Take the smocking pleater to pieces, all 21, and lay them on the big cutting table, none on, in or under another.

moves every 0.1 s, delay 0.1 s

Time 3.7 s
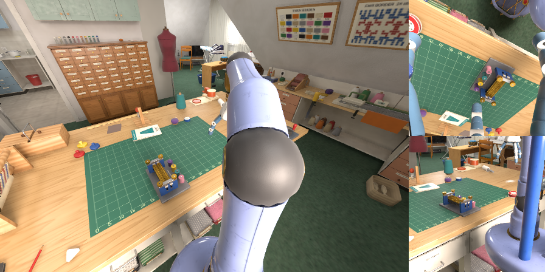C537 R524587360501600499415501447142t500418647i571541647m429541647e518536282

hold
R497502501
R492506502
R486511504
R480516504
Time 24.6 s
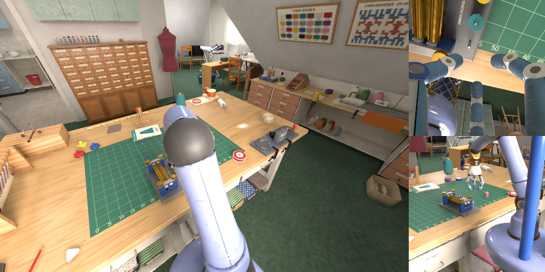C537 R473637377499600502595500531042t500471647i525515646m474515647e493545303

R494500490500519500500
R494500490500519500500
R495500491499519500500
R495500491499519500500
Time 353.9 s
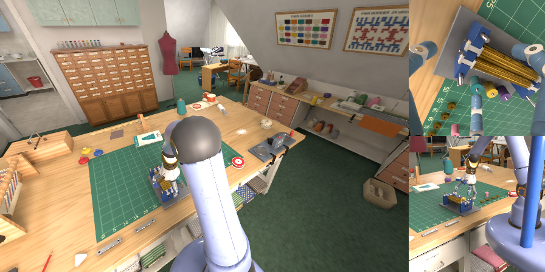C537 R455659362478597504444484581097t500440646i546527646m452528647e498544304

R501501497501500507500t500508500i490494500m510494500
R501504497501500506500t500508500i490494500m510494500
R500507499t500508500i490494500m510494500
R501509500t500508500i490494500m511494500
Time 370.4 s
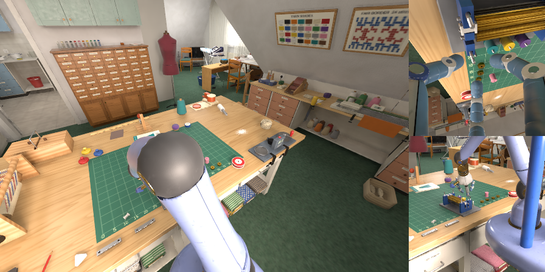C537 R455653360517589543496457590039t500472646i524514647m476514647e483544287

R496521498
R501516501
R501510501
R501504500
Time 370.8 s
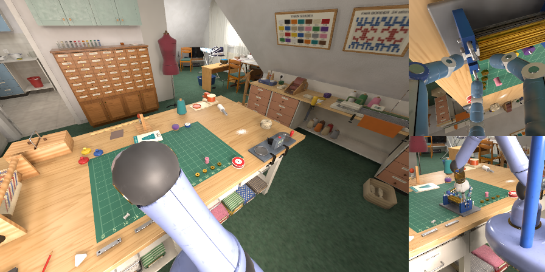C537 R453661359519588544500455589039t500472646i524514647m476514647e478547288

hold
hold
R500502500
R500505501
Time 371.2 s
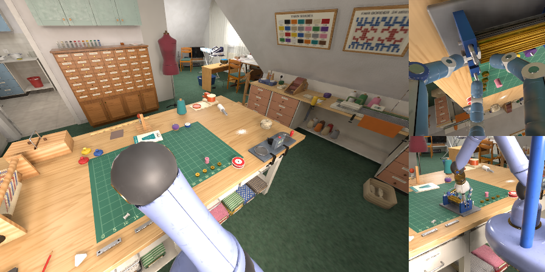C537 R454661359518588544500455589039t500472646i524514647m476514647e477547288

R501508501
R501508500
R501506500
R501504500
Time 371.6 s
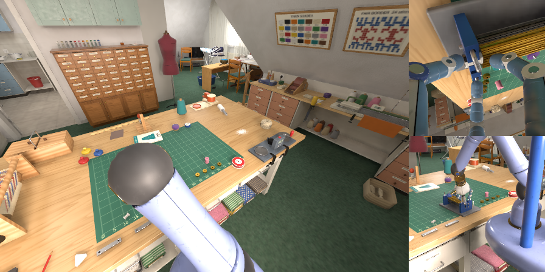C537 R454664359519588544500455589039t500472646i524514647m476514647e475548288

R501503500
hold
R500500500
hold
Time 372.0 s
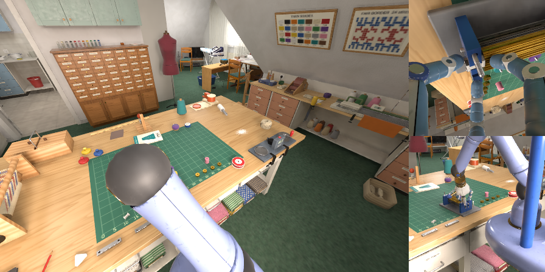C537 R454665359518588544500455589039t500472646i524514647m476514647e475549289

Rt500502500i498498500m503498500
Ri498499499m502498499
R501501501t500505499i493496498m507496498
Rt500508498i489494496m510494496
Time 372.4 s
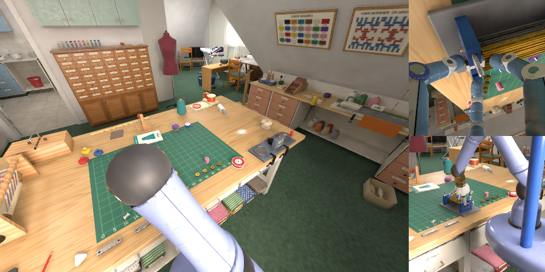C537 R454665359518588544500455589036t500474646i523513646m478512646e475549289

R501500501t500507497
Rt500507497i492495497m507496497
Rt500507498i495497499m504498499
hold
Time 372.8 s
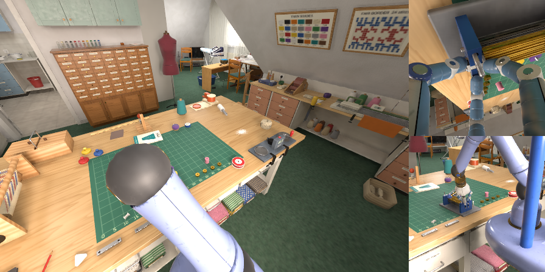C537 R454666359518588544500455589021t500477645i515509644m487507643e475549289

hold
Rt500505499i497497499
Rt500501499i499499499
Rt500499500i501500500m499501500
Ri501501500m498501500
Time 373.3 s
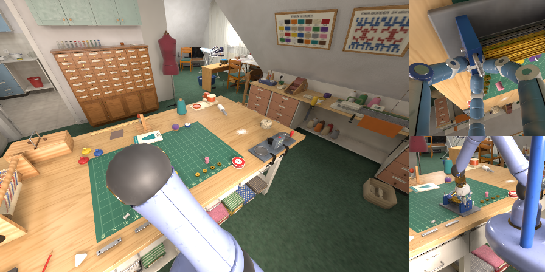C537 R454665359518588544499455589019t500477646i515509644m489506643e475549289

hold
Ri501501500
R500500501501500500500t500500499
R499500501501498500500
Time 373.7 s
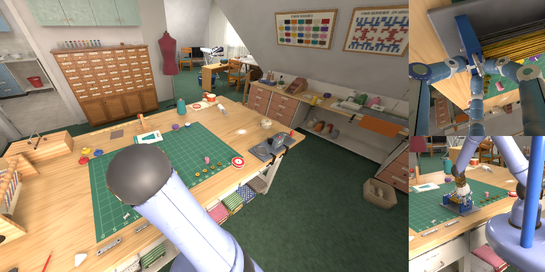C537 R454665359518588544500455589022t500476646i515510644m487507643e474549289

R499500501500495500500t500501499
R499500502500494501500
R499500502501494501500
hold
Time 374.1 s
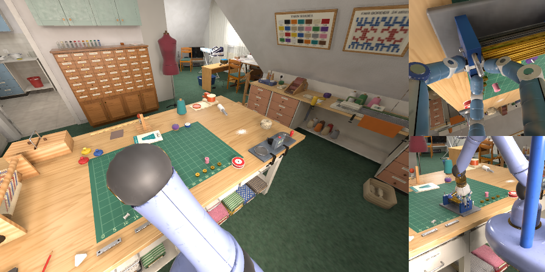C537 R454665360516588546495455589023t500475646i516510644m487507643e475548288

Rt500503499
hold
Rt500504499
hold
hold
Rt500504499
hold
Rt500505499
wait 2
R499499501500501500500t500500499i504502500m496502500
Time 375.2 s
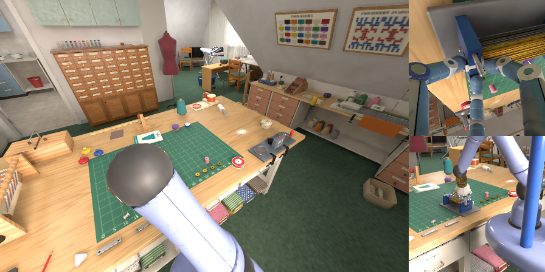C537 R454665360514587547492454589023t500475646i516510644m487507643e475548288

Rt500499499
R500500501501502500500t500499499
R500500500501502500500t500500499
hold
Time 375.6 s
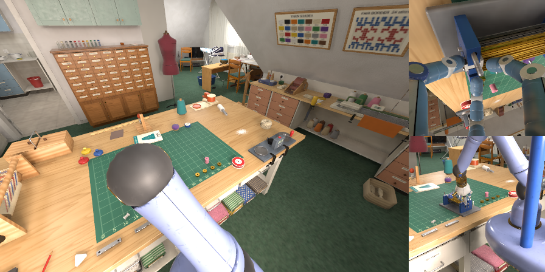C537 R454665360515587547494454588029t500473645i519512644m484509643e475548288

R500500500500501500500t500499500
hold
hold
hold
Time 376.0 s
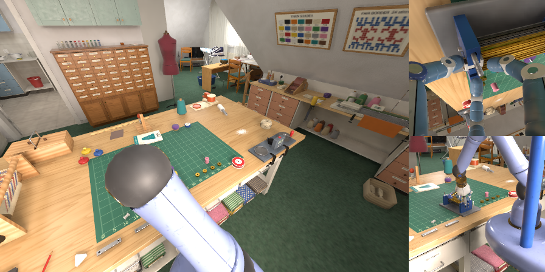C537 R454665360516587547495454588030t500472645i519512644m483509643e475548288

Rt500498501i503501502m495503503
hold
hold
hold
hold
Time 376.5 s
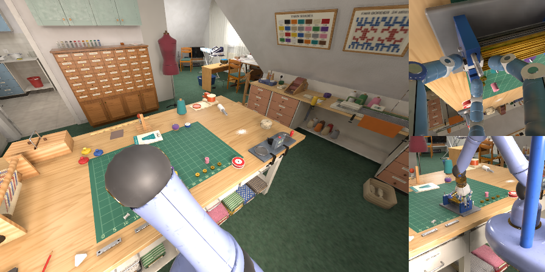C537 R454665360515587547495454588037t500470646i522513646m479512646e475548288

Rt500503501m499501501
hold
Rt500501501i501500501
Rt500500499i499499500m501499500
hold
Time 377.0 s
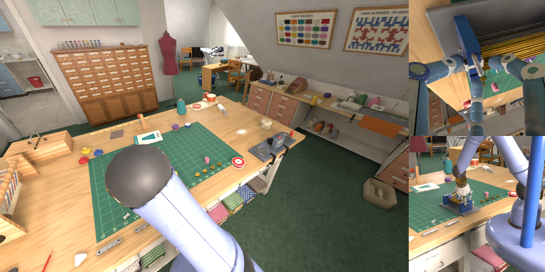C537 R454665360516587547495454588037t500472647i523513646m478513646e475548288

Rt500501499i497498499m503498499
Rm502499500
hold
hold
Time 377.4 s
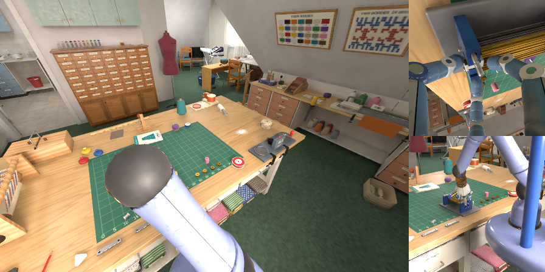C537 R454665360516587547495454588033t500472646i520512646m480511646e475548288

Rt500501500
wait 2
R499499501498500498500
R499499502495499496500
R499498503493499496500t500503500i502501501m498501500
R499498502493499496500
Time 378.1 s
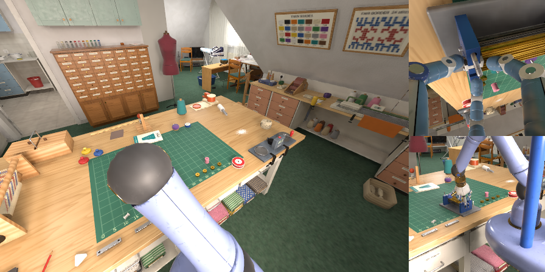C537 R453665360518589543492458590033t500472646i520512646m480511646e476549291

R499498502493499495500t500504500
R498499501493499496500
R498499501495500498500
R499499501498500499500t500504499
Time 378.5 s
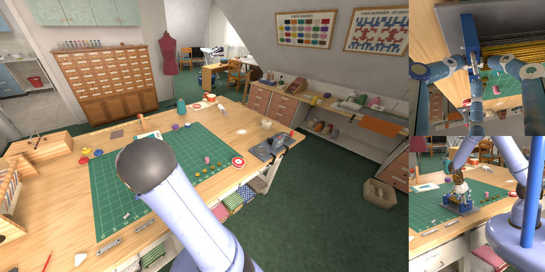C537 R453665360523591534489468594034t500473647i521512646m478512646e476550295

R500500501
hold
Rt500504499
R500499501499500500500t500504499i501500500
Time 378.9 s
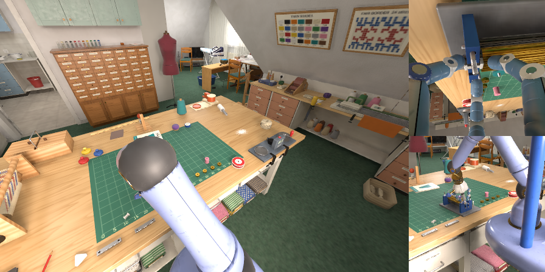C537 R453665360524591533489469594035t500474647i521513646m478512646e476550295

R500499502498501499500
Rt500505498
hold
hold
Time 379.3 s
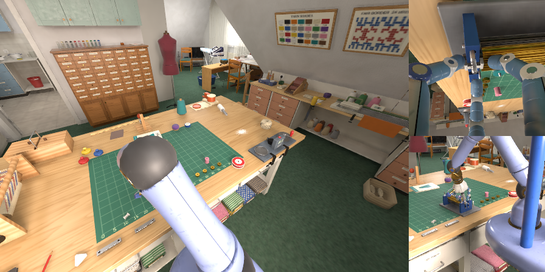C537 R453665360525592531489471595035t500474647i522513646m478512646e476550296

Rt500502499i496498500m504498500
hold
Rt500501499
Rt500503499i499499499m501499499
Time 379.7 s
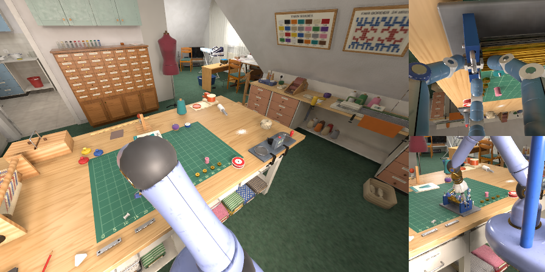C537 R453665360525592531489471595031t500473647i519511646m481511646e476550296

Rt500504499i499499499m501500499
hold
hold
hold
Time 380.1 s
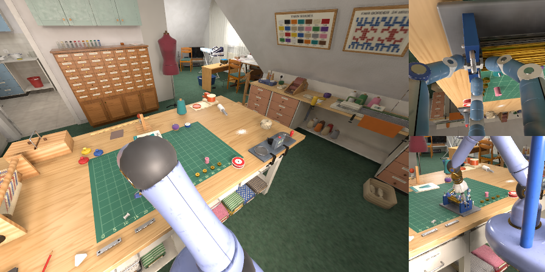C537 R453665360525592531489471595029t500474647i518510646m483510645e476550296

hold
hold
hold
hold
hold
hold
hold
hold
hold
hold
hold
hold
hold
hold
hold
hold
hold
hold
hold
hold
hold
hold
hold
hold
hold
hold
hold
hold
hold
hold
hold
hold
hold
hold
hold
hold
hold
hold
hold
hold
hold
hold
hold
R500500500
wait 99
R500500500
R500500499
hold
hold
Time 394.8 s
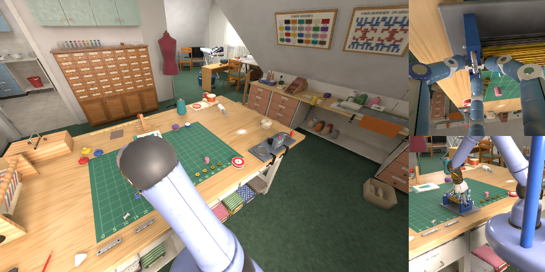C537 R453665360525592531489471595028t500475647i518510646m483510645e476550296

Rt500503499i499499500m501499500
hold
Rt500504499i498499500m502499500
hold
Rt500504499i498499499
hold
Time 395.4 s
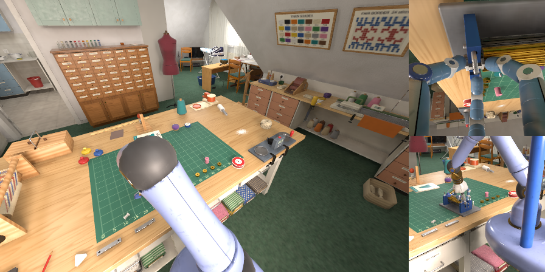C537 R453665360525592531489471595026t500476647i518510646m484510645e476550296

hold
hold
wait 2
Ri499498500
hold
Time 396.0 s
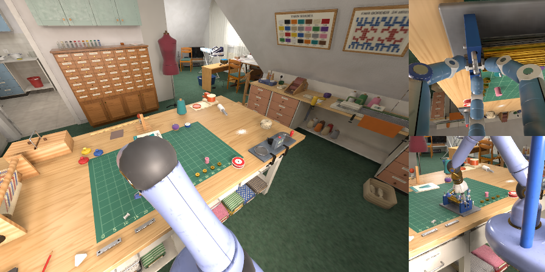C537 R453665360525592531489471595026t500476647i517510645m484509645e476550296

hold
Rt500504498i498498499m501499499
Rt500505498
hold
R500499500
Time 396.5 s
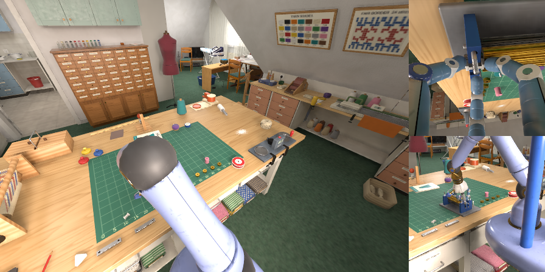C537 R453665360525592531489471595025t500476646i517510646m485509645e476550296

R500498500i497497498m501499499
R501498500i499497499m500499500
R501498500t500504499
hold
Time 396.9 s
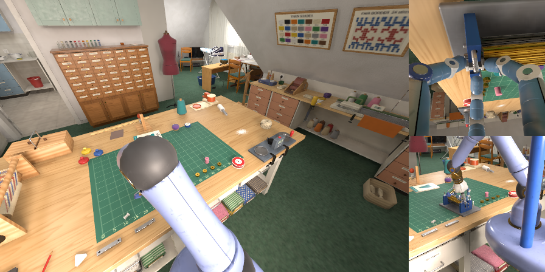C537 R453664360525592531489471595024t500476646i517511645m485508644e476550295

R500499499
hold
hold
hold
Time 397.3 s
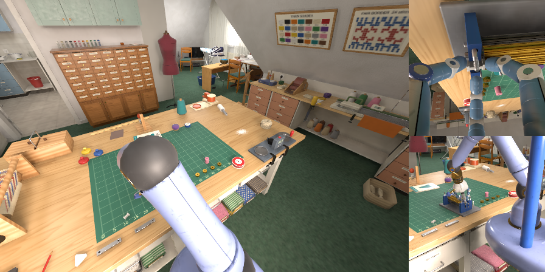C537 R453664359525592531489471595024t500477646i518511646m485508645e477550295

R500499501
R500498501
R500497500
R500496500
hold
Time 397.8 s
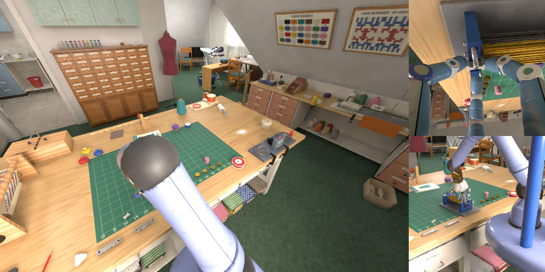C537 R453663360525592531489471595024t500477646i518511646m485508645e477549295

hold
hold
R500496500
R501492500
R501487500
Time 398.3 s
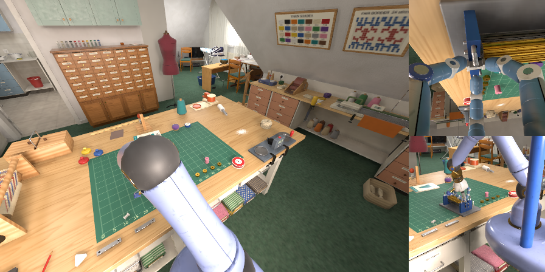C537 R453661360525592531489471595024t500477646i518511646m485508645e478548295

R500484499
R496481496499500499500
R492483493498500499500
R485492488496500498500i497496498m501500500
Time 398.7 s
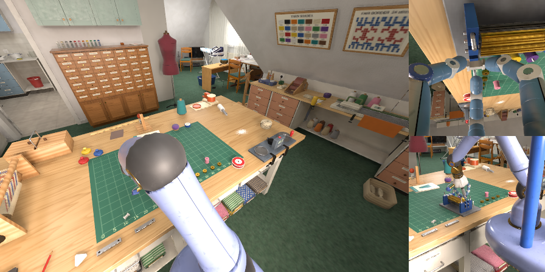C537 R452654359525592530489472595024t500477646i518511646m485508645e481546293

R479502484495500497500m500501500
R477510483495500496500
R478513483495500496500
R481515484496500497500
